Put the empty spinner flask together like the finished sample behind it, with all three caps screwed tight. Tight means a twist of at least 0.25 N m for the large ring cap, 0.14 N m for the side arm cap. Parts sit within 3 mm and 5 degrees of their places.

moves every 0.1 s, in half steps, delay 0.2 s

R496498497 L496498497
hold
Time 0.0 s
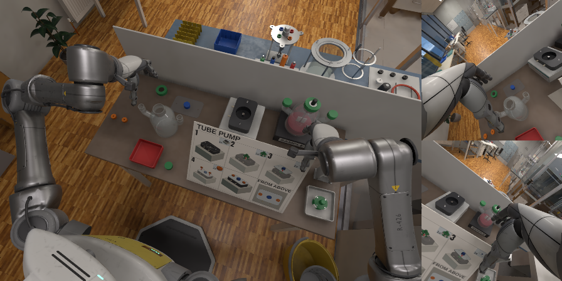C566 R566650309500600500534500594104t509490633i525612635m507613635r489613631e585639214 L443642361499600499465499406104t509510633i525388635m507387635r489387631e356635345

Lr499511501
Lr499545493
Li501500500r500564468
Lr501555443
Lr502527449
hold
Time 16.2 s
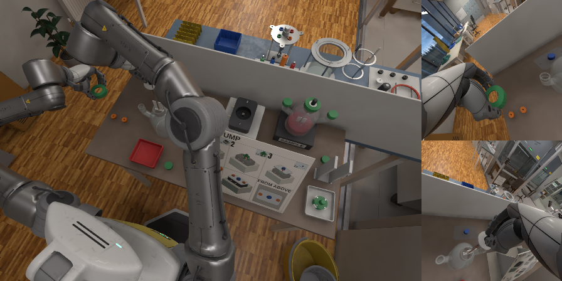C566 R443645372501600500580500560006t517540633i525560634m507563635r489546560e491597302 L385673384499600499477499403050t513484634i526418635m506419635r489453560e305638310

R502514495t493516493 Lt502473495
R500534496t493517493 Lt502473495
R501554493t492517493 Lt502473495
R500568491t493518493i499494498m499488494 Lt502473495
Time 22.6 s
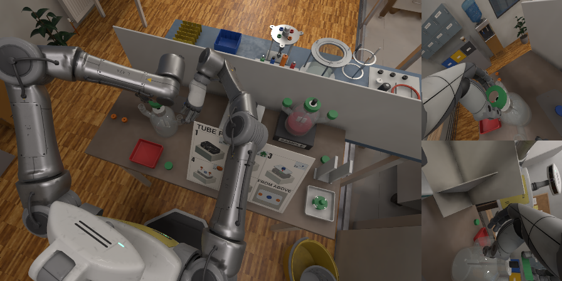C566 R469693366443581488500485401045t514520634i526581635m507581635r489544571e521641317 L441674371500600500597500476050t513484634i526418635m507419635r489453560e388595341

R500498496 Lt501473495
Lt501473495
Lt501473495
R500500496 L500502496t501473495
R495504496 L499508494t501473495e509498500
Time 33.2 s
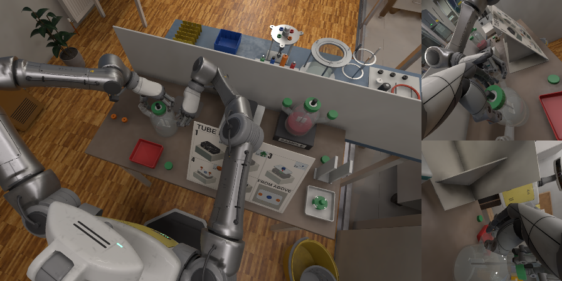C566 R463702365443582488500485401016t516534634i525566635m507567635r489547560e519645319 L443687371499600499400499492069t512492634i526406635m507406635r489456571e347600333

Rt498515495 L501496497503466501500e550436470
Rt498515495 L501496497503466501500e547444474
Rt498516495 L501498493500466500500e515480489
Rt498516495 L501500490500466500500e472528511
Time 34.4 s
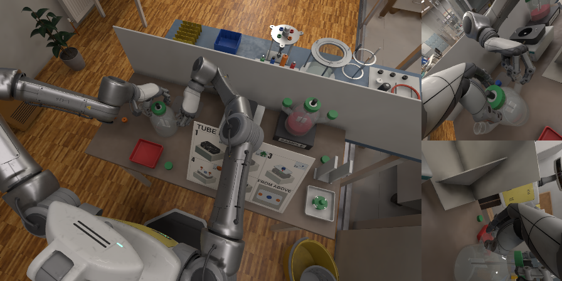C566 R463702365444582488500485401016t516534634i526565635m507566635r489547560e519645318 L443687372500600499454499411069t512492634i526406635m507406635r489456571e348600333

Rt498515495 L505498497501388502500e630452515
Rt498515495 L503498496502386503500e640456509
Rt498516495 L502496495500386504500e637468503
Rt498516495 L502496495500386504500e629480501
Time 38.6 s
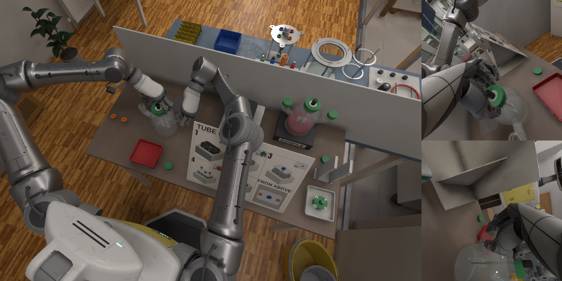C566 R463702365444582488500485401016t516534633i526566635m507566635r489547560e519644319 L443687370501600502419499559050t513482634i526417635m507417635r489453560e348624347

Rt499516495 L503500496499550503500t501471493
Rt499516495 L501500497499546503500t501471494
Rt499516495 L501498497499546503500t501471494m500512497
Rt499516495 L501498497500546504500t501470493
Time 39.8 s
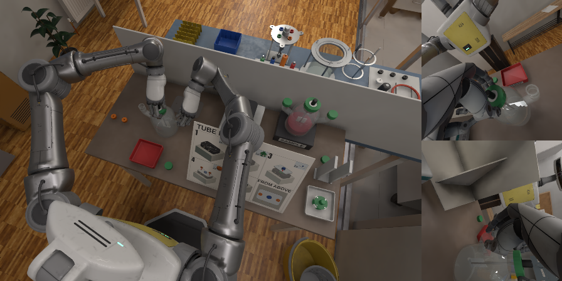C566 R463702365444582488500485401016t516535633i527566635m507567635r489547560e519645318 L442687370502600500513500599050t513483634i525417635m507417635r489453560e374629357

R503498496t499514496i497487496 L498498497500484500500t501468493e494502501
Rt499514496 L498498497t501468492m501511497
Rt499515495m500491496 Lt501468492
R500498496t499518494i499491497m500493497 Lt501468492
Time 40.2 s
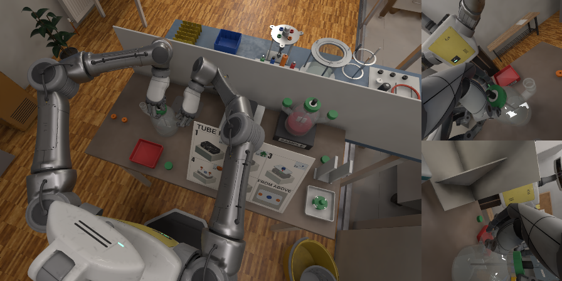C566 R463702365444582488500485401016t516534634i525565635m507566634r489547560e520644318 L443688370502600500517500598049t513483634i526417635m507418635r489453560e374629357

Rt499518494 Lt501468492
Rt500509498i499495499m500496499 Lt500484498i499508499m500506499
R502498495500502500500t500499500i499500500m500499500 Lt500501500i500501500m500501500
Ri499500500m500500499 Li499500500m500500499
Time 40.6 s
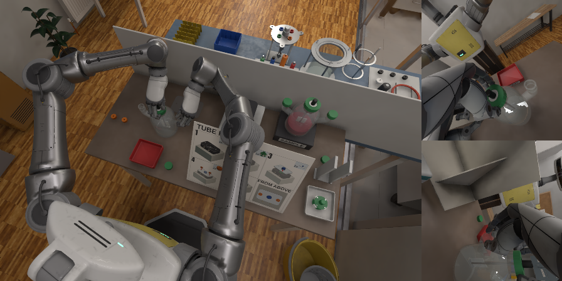C566 R463702365444582488500485401016t516534634i526565635m507566635r489547560e519644318 L442687370502600500518500598049t513482634i526416635m507417635r489453560e374629357

R503498496500500500500t500499500i500501500m500501499 Lt500501500i500499500m500499500
R501500497498498501500
Rt500499500i500502500m500501500 Lt500501500i500499500m500499500
R505492497t499496500i500506500m500505500 L501490497t499504500i500496500m500496500
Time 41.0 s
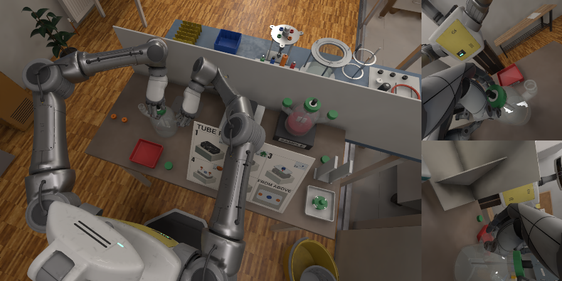C566 R463702365443582488499485401020t515531634i526567635m507568635r489547560e519645318 L442687370502600500517500598054t513485634i526414635m507415635r489453560e374629357

R512482498t499491499i499511499m499511500r500498505 L499476498t499507500i499492500m500492500r500502505
R526468497499502498500t498489500i500513500m499516500 L500452496t499505500
R542454497498506497500t498488500i500512500m500514500r500499506 L506426490i500497500m500497500r500501506
R559454490494510494500t498491500i500510500m500509500r500499506 L523428471i500501500r500501506e523466492
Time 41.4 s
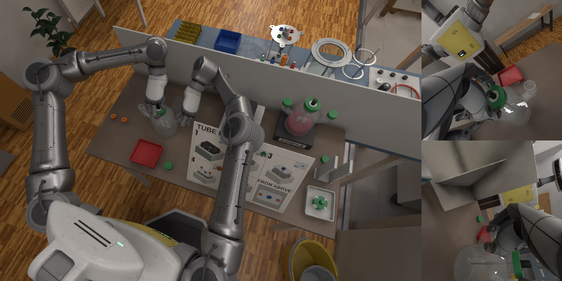C566 R465699365443581487499484401033t515526634i525574635m507575635r489546562e521643318 L442684370502600500517500599064t512489634i526408635m507410635r489454563e374627356

R573466480491516491500i500506500r500499505 L548462446r500501505e534474495
R584476474488520491500r500498504 L559502430t500499500r500502504e538492502
R586480473488522491500r500499502 L555532421r500501502e529506507
R581482473488522491500 L537550419500500500500e518514508
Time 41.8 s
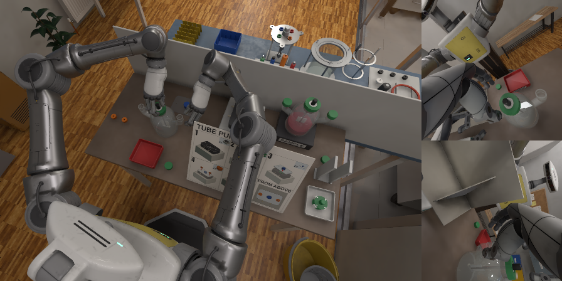C566 R478691363447584488489479403055t513515634i525586635m506587635r489544570e532636313 L449673362502600501517499598067t512491634i526408635m507408635r489456570e378621355

R579480474487522489500 L522558421500500500500
R578480475487524489500 L509562422
R580478476489526488500e546482467 L497564421
R580478476489526488500 L488568424498500501500e492524507
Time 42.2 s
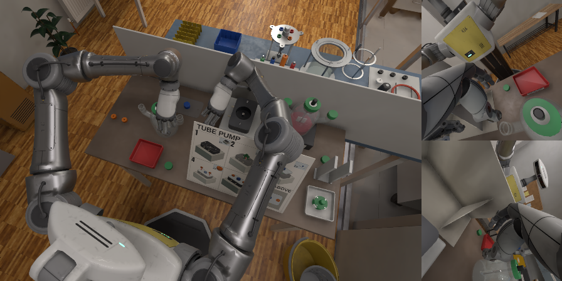C566 R497688357451587489471472409056t513515634i525586635m506587635r489543571e546631305 L456684346500600501517499598066t512490634i526408635m507408635r489457571e380624356

R581476477489526488500 L481574426e492526507
R582480479489526488500 L478578432e491532509
R581484480489528488500 L472580442e490540510
R581484480489528488500 L474580457e492542511
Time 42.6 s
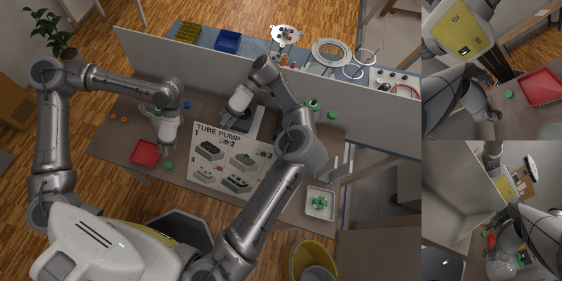C566 R515683353457590491450468419056t513515634i525586635m506587635r489543571e556626295 L453700330499600501518499598066t512490634i526408635m507408635r489457571e379629357

R582484479488528486500e537506468 L480576472e497544511
R582486479490530487500e539514467 L488560486
R585496480490530487500 L494542494
R583500481490530487500 L498522497500502500500
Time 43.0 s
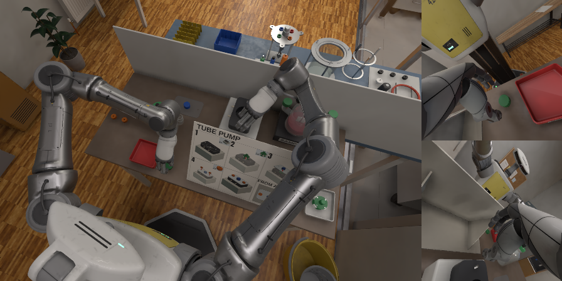C566 R536680348464593493429468438056t513515634i525586635m506587635r489543571e565626286 L448718322500600501517499598066t512490634i526408635m507408635r489457571e378637359

R581504485493530488500
R580510483493532488500e531526473
R580514478493532488500 L497498499
R581514477493532488500
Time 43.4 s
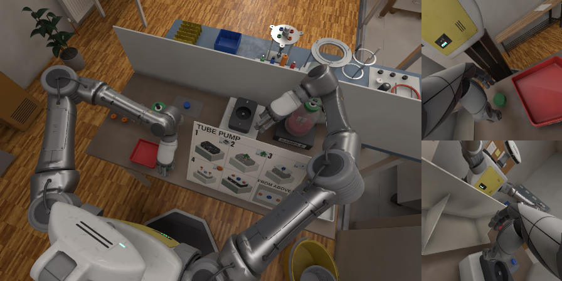C566 R555682344471595494414471458056t513515634i525586635m506587635r489543571e572628279 L448721322499600501518499598066t512490634i526408635m507408635r489457571e378639360

R580516478495530487500
R578516479495530487500
R574516481496530489500
R574518481496532489500
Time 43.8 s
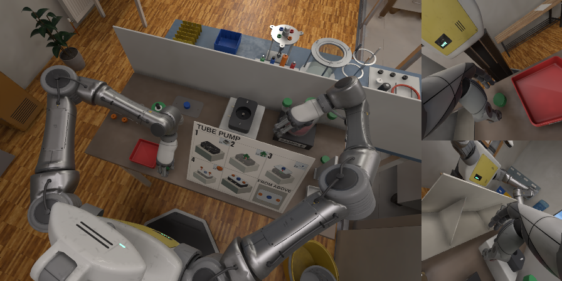C566 R574686340478597496404478481056t513515634i525586635m506587635r489543571e578631271 L448721322499600501518499598066t512490634i526408635m507408635r489457571e378639360

R579522481498532488500
R577528482499530489500
R574530481499528489500
R574534484499528489500
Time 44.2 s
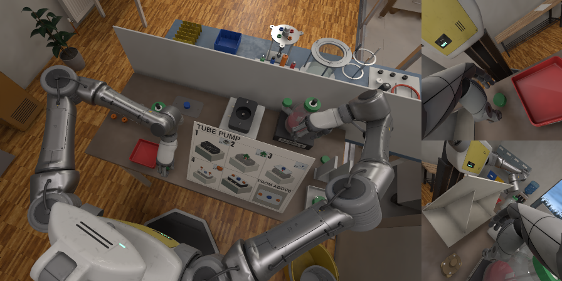C566 R590690336484599497401484502056t513515634i525586635m506587635r489543571e581635267 L448721322499600501518499598066t512490634i526408635m507408635r489457571e378639360

R572536485499528489500
R568542487500528488500e511556499
R562546488501528490500
R556554485501526490500
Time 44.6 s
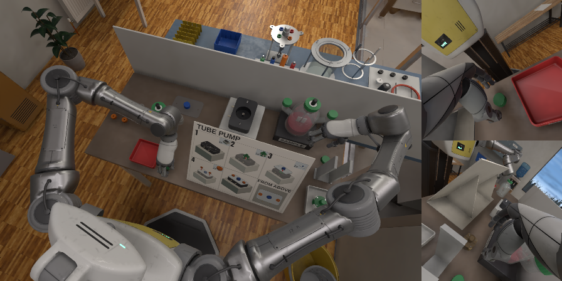C566 R607698333490600498403491524056t513515634i525586635m506587635r489543571e584644265 L448721322499600501518499598066t512490634i526408635m507408635r489457571e378639360

R547562485501524490500
R537564488501522490500
R525562491501520493500
R512552493502514495500
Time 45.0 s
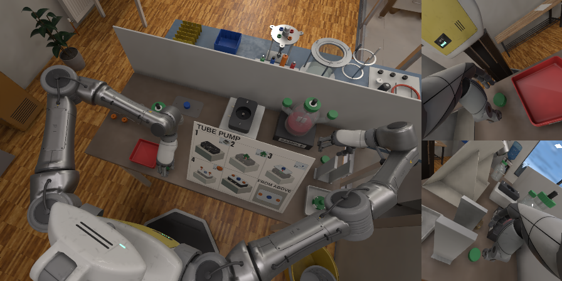C566 R620711330496600500409497542056t513515634i525586635m506587635r489543571e586653262 L448721322499600501518499598066t512490634i526408635m507408635r489457571e378639360

R503534496
R496516497
R495506498
hold
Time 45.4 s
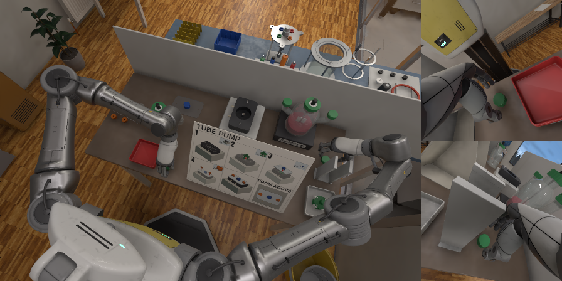C566 R623722329499600500413499549056t513515634i525586635m506587635r489543571e587657260 L448721322499600501518499598066t512490634i526408635m507408635r489457571e378639360

hold
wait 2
R494496497
R492494498 L496500500
R493494499
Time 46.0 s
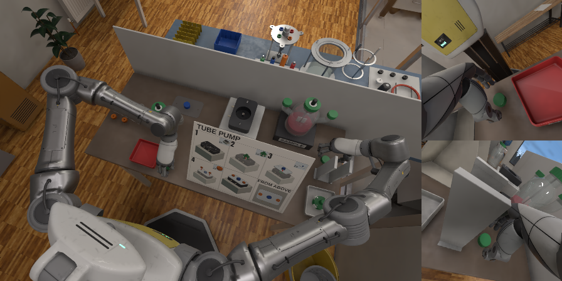C566 R623722329499600501413499549056t513515634i525586635m506587635r489543571e587657260 L448721322499600501518499598066t512490634i526408635m507408635r489457571e378639360

R493496499
hold
hold
R495502496 L499502498i500501500
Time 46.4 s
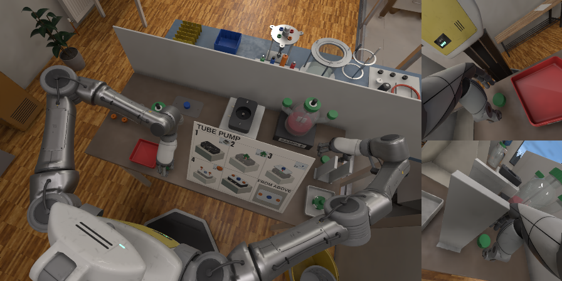C566 R623722329499600501413499549056t513515634i525586635m506587635r489543571e587656260 L448721322499600501518500598066t512490634i526408635m507408635r489457571e378639360

R495508496 L499508498t501496500i500504500m500504500
R497514495 L497516499i500502500m500502500
R496520497 L497522499t501483499i499508500m499508499r500500498
R496520497 L498522497t500499500i500502500m500502500r500500501
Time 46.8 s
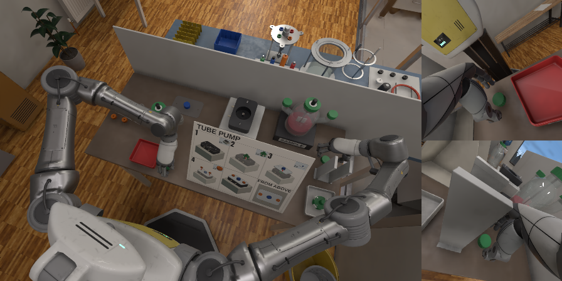C566 R623724329499600501413499549056t513515634i525586635m506587635r489543571e587657260 L448723322499600501518500598060t512487634i526411635m507411635r489457571e378641360

R496516497 L498518497t500494500i500504500m500504500r500500501
R495510496 L496512497t499506500i501499500m500499500
R495504498 L497508499
R496500497 Li500499500m500499500
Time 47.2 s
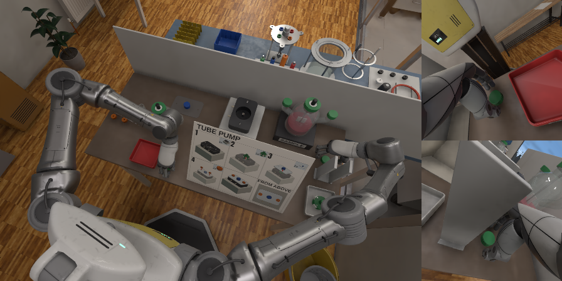C566 R623728329499600501413499549056t513515634i525586635m506587635r489543571e587660261 L448728322499600501518500598050t513481634i526414635m507414635r489457572e379644361

L499500498
hold
hold
R494496497500502500500t500502500i500498500m500499500 Lt500498500i500502500m500501500
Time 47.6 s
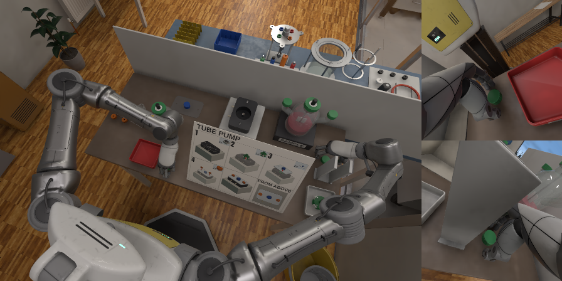C566 R623729329499600501413499549056t513515634i525586635m506587635r489543571e587661261 L448728322499600501518500598055t513485634i526414635m507413635r489457572e379644361

Rt501505500i500495500m500495500 L496498497501502502500t501495500i500505500m500505500
R496496497t501509500i500492500m500492500 Lt501491500i500509500m500508500
R497498499500498500500t502511500i500490500m500490500 L499498498500498500500t502489500i500510500m500511500
Rt502510500i500489500m500489500 Lt502490500i500511500m500511500e502496499
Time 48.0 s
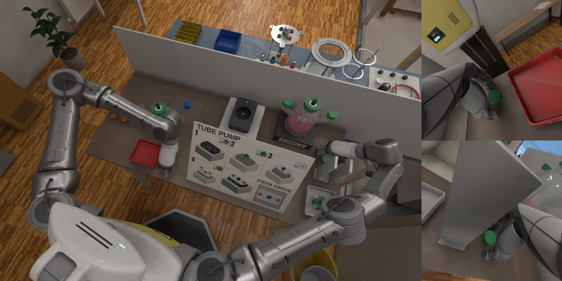C566 R623728329499600501413499550047t513519634i525582635m506583635r489543571e587661261 L448728322499600501519499598046t513481634i526418635m507418635r489457572e380644361

Rt501509500i500490500m500489500 Lt501491500i500505500m500510500
Rt501507500i500496500m500496500 Lt500498500m500504500
R495492496t500499500i500499500m500501500 L497496499t500501500i500502500m499500500
R495480496t501513497i499494498m500495498r500500499 L497484499t501487497i499509498m500506498r500500498
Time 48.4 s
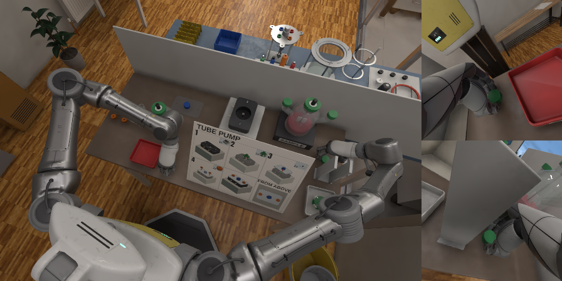C566 R623729329499600500413499549030t515526634i526573636m506572635r489543571e586662262 L448728322499600501518499598030t515473634i526426636m507428636r489457572e379643360

R494462497t502527491i498485496m500487495r500500497 L498464501500496500500t503472491i498516496m499513495r500500497
R490432499t503531489i498484495m500485494e501458497 L494436506500478500500t504462485i497520493m499518492r500500497
R483408503t503530489i498484495r500500497e499442498 L491412512500458500500t504464486m499516493r500500497
R469396506t503533488i497481494m499483493r500500497 L485404522502446499500t504465486i497521493m500517493r500500497
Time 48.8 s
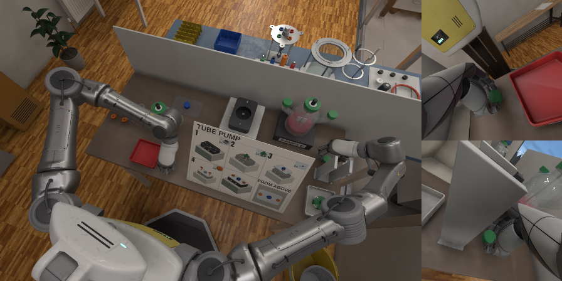C566 R623723329499600500413499549027t515529634i526572635m507572635r489543569e587655260 L449723322499600501515500599027t515472634i526427636m506429635r489457569e376638359

R453400510t503532488r500500497 L481408531500440500500t503466487i498520493m500516493r500500497
R438414512t503533488r500500497 L479416537499436498500t503469488i498519494m500515494r500500497e419452458
R425428514500498500500t503531488i497482494m500485494r500501497 L479422539499436498500t502472490i498517495m500513495r500499497e421454453
R418436514501484502500t503529490i498484495m500486495r500501497 L476426543500436500500t502474492i497515496m500512496r500499497e427460451
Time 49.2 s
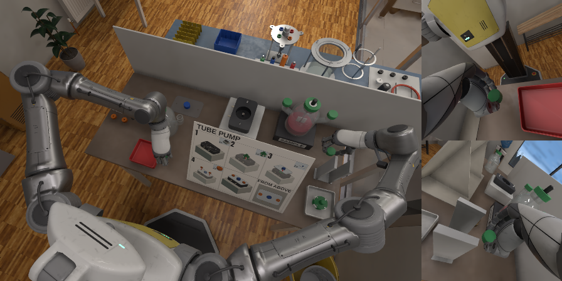C566 R616702331500600501413499549027t515529634i526572635m506571635r489543565e587639254 L446702328499600501473499596026t515471634i526428635m506430635r489457566e358625352

R414440514501468502500t502527491i498485495m500487495r500501497 L475430546500436500500t502476493i498514496m500511496r500499497e432466453
R415448516499448503500t502525492i498486496m500488496r500501498 L474434547500436500500t501478493i498513496m499510496e436470451
R417456515498432501500t502524493 L471440546500438500500t501480494r500499498e442474450
R420462517498424501500t502523493i498487496m500489496r500502499 L468444550500436500500t501480495i498512497m499509497e446480448
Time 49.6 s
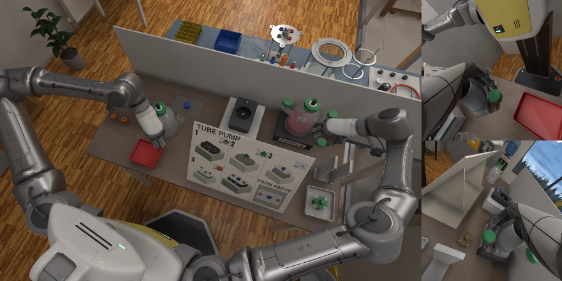C566 R599689335500600501406499534027t515529634i526571635m506571635r489544562e585630255 L442687338499600500431499572027t515472634i526428636m507429635r489455562e342617341

R423466518498424501500t502522493 L466448554502436499500t501479494i498513497m500510497r500498499e450484452
R423472518498424501500t501521494i498488497m500490497 L464452559502438499500t502476493i498514496m500510496e457488455
R426474519498422501500t501522493m500490496 L463458564502438499500t502476493
R426478519498422501500t502523493i497487496m500489496 L459472571503436501500t502477493i498513496
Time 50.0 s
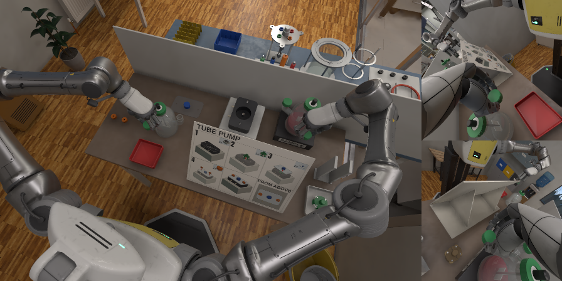C566 R582681340499600501402499479027t515529634i526571635m506571635r489546560e577627270 L436675350499600499405499532027t515472634i526428636m506430635r489454560e330613329

R426480519498424501500t502523493e442482572 L458486576503436501500t502477493
R426484519498422501500t502523493e430462567 L459510578503436501500t502477493
R427484518500422500500t502524493i498486496e416446563 L463536573503438501500t502477493
R430482518500424500500t502525492m500488495e412446556 L471556555503444501500t502477493
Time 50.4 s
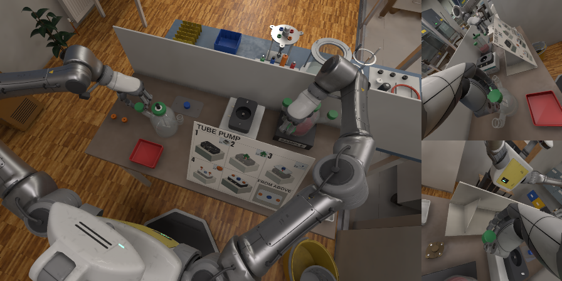C566 R566677344499600500429499429027t515529634i526572636m506572635r489547560e566621283 L428670367499600499401499484027t515472634i526428636m507430635r489453560e324614323

R436482517499426498500t502525492e417456549 L481564531503454501500t502477493
R438484516499424498500t502525492e427466538 L491554512503470501500t502477493
R439486514500424500500t502525492e439472530 L498538501503486501500t502477493
R439486514500424500500t502525492e445472521 L503518496t502477493
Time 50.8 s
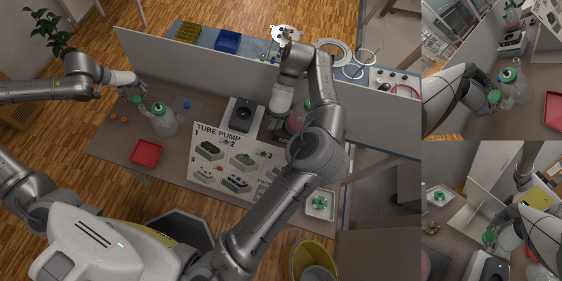C566 R551674349499600499480499402027t515529634i526572635m506571635r489547560e549610292 L422682378500600498415499448027t515472634i526428636m507430635r489453560e322617324

R439488514500424500500t502525492e447472516 Lt502477493
R439490514500426500500t502525492e450474512 Lt502477493
R435490516500426500500t502525492e452474509 L501500497t502477493
R435490516500426500500t502525492e456472504 Lt502476493
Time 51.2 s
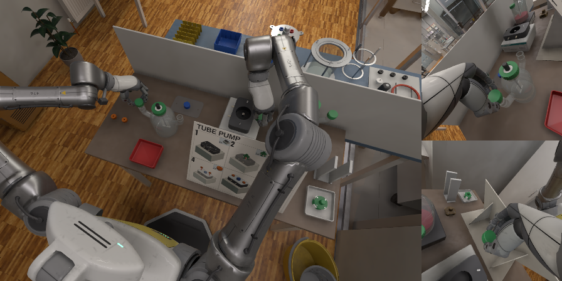C566 R535671353500600499544499410027t515529634i526572635m506571635r489547560e538602294 L422685378499600499417499445027t515472634i527428636m507430635r489453560e322618324

R438490516502424499500t501525492e461472499 Lt502476493
R435492516502424499500t501525492e465476494 Lt502477493
R435492516501426502500t501525492e469478494 Lt502477493
R435494516501426502500t501525492 Lt502477493
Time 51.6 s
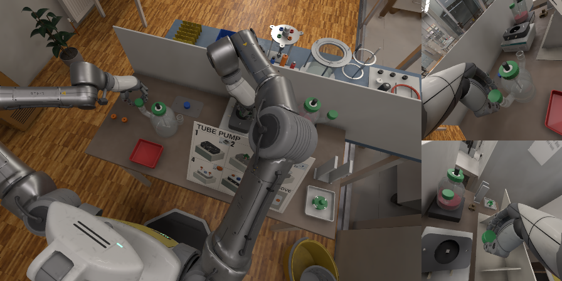C566 R523670357501600499582499442027t515529634i526572635m506571635r489547560e530596294 L422686378499600499417499445027t515472634i527428636m507430635r489453560e322618325

R436496517501426502500t501525492 Lt502476493m500509497
R436496517503424501500t501525492 Lt502476493
R434496517503424501500t501525492 Lt502477493
R431496516501426502500t501525492 Lt502477493
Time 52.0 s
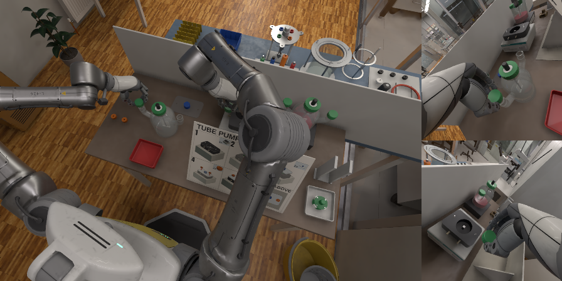C566 R508669361501600499600499496027t515529634i526572635m506571635r489547560e526591291 L422685378499600499417499445027t515472634i527428636m507430635r489453560e322618325

R427500513501426502500t501525492e497494495 Lt502477493
R426502511501424502500t501525492e500496496 Lt502477493
R423502509501426502500t501525492 Lt502477493
R420508508502426503500t501525492 Lt502477493
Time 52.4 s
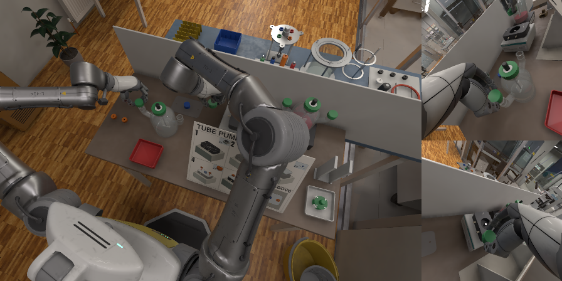C566 R493669364502600499586499551027t515529634i526572635m506571635r489547560e525589290 L422686378499600499417499445027t515472634i527428636m507430635r489453560e322618325

R417516503502428503500t501525492 Lt502477493
R415526495502442503500t501525492 Lt502477493
R416538485501458502500t501525492 Lt503477493
R436552481499478503500t501525492 Lt503478493
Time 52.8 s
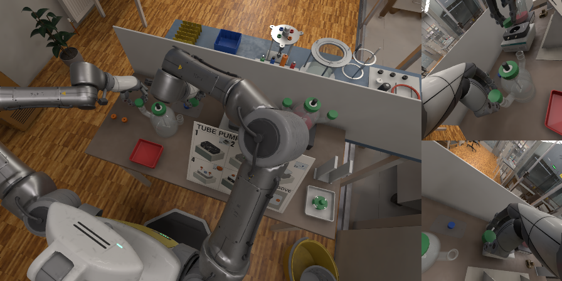C566 R473672366502600500542499591027t515529634i526572635m506571635r489547560e526592292 L422685378499600499417499445027t515472634i527428636m507430635r489453560e322618325

R460558479t501525492m500489496e472516525 Lt503478493
R485548485t501525492 Lt503478493
R498532492t501525492 Lt503476493i497513496
R503516496t501525492 Lt503476493m499510496
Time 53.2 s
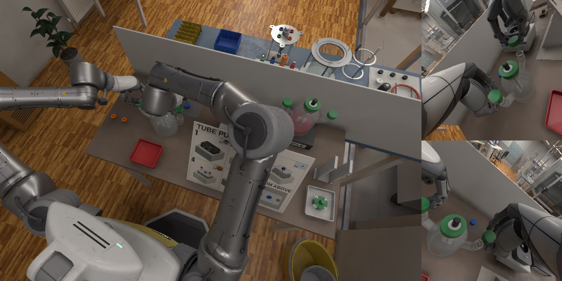C566 R463684363501600500533499594027t515529634i526572635m506571635r489547560e520595297 L422685378499600499417499445027t515472634i527428636m507430635r489453560e323618325

Rt501525492 Lt503475493i497514496
Rt501525492 Lt503475493
Rt501525492 Lt503475492
Rt501525492 Lt503475492
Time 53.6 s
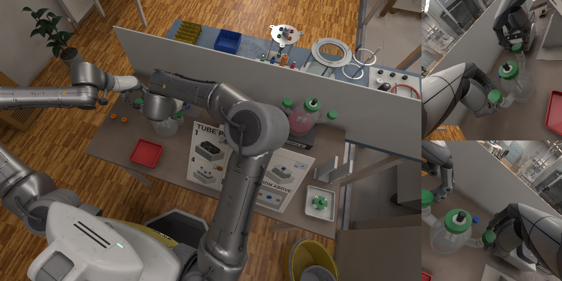C566 R463686363501600500534500594027t515529634i526572635m506571635r489547560e520596298 L422686378499600499417499445027t515472634i525428636m506430635r489453560e323618325

Rt501525492 Lt503476493
R504500495t501525492 L503498496t503476493
R507500496t501525492 L504498495t503476493
Rt501525492 Lt503477493
R503498498t501525492i498486496 Lt502477493i498514496
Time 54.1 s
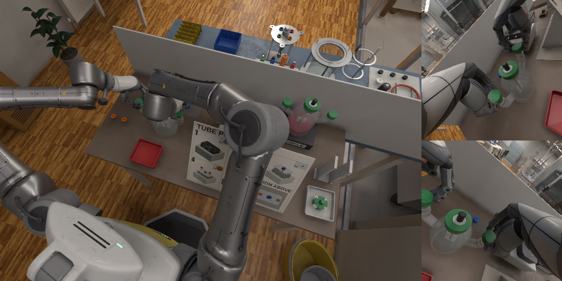C566 R463686363501600500534500594027t515529634i526572635m506571635r489547560e520596298 L422686378499600499417499445027t515472634i525428636m506430635r489453560e323618325

Rt501525492 Lt502477493
Rt501525492 Lt502477493
Rt501524492 Lt502477493
R501502497t501524492 L501500497t502477493
R501506497t501524492 L500504500t502477493
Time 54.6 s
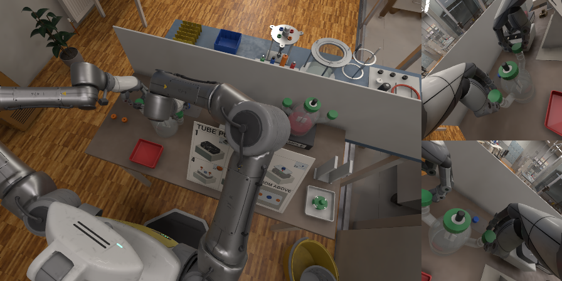C566 R463686363501600500534500594027t515529634i526571635m506571635r489547560e521596298 L422686378499600499417499445027t515472634i525428636m506430635r489453560e323618325

R501510497t501524492 L500512500t502477493
R501512497t501525492i497485496 L499516498t502477493
R503510496t501526492m500488496 L501514497t502477493
R503506496t501526492i497485495 L501508497t502477493
